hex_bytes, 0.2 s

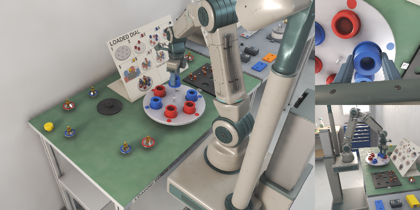R 81 765 1085, 0 100 -1, 35 1 94, 47. Base. Camera 885, 0 64 76, 100 0 0

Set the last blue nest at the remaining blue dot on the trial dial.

7C68608DB800800800AA5800800800
